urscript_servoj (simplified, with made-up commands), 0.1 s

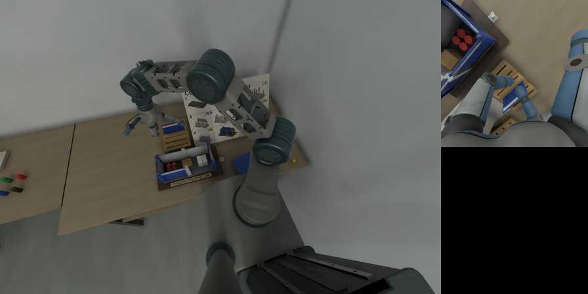R joints 33 -83 43 75 -7 58 57, 493 304 152, -1 9 -100, 100 -1 -1, 10, tips 0 -15 158, 124 0 138, 0 15 158, -124 0 138. Torso joints 583. Base. Head -17 62. Camera 1 144 786, 45 -14 -88, -29 -96 0
servoj([0.5703, -1.4456, 0.7455, 1.3088, -0.1259, 1.0199, 0.9978])
rq_move(239)
set_thumb([0.000, -0.015, 0.158])
set_index([0.124, 0.000, 0.138])
set_middle([0.000, 0.015, 0.158])
set_ring([-0.124, 0.000, 0.138])
set_torso([0.583])
set_base([0.000, 0.000, 0.0000])
set_head([-0.2953, 1.0807])

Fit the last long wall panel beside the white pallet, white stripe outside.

servoj([0.5000, -1.1967, 0.8182, 1.1843, -0.3860, 1.0470, 1.0548])
set_middle([0.000, 0.014, 0.158])
set_base([0.000, 0.000, -0.0003])
